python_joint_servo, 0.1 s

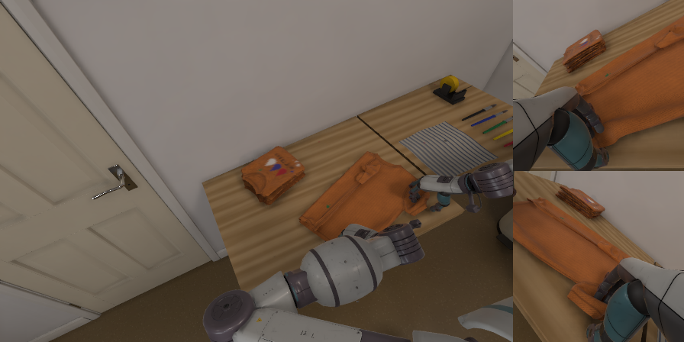R joints 106 58 -120 131 23 -51 76, 529 -147 822, 0 0 -100, 91 42 0, 44, tips 21 26 153, 30 90 155, 6 91 154. L joints 74 54 -88 141 24 -103 113, 447 167 835, -8 -5 -100, -87 -48 9, 29, tips 21 -34 154, 30 -83 155, 6 -83 154. Torso joints 480. Base. Camera 168 459 1734, 64 -6 -77, -28 -95 -16
right.servo_j([1.854, 1.020, -2.093, 2.295, 0.394, -0.882, 1.330])
right.gripper.move(0.044)
right.move_thumb(0.021, 0.026, 0.153)
right.move_index(0.030, 0.090, 0.155)
right.move_middle(0.006, 0.091, 0.154)
left.servo_j([1.298, 0.948, -1.531, 2.468, 0.426, -1.792, 1.970])
left.gripper.move(0.029)
left.move_thumb(0.021, -0.034, 0.154)
left.move_index(0.030, -0.083, 0.155)
left.move_middle(0.006, -0.083, 0.154)
torso.move(0.480)
base.move(0.000, 0.000, 0.000)

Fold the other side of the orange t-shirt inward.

right.move_middle(0.006, 0.091, 0.155)
left.servo_j([1.293, 0.944, -1.544, 2.463, 0.382, -1.799, 1.971])
left.move_thumb(0.022, -0.033, 0.153)
